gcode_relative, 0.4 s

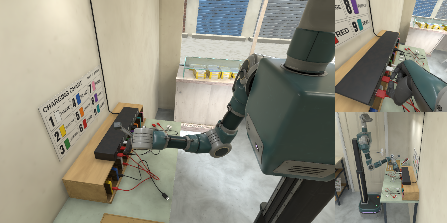R 522 -200 131, 51 1 -86, -6 -100 -5, 0, tips 17 37 106, 19 57 107, 6 43 73, -10 40 65, -21 39 59. Base. Camera 285 385 731, 8 -84 -54, -99 -12 3

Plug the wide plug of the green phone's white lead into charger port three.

G91 G1 X-2.9 Y24.0 Z8.1 A0.0 B0.0 C0.0 S1.8
M100 (thumb) 0.0 0.8 -0.4
M100 (index) 0.3 0.8 -0.4
M100 (middle) 0.1 0.0 0.9
M100 (base) 0.0 0.1 -0.1
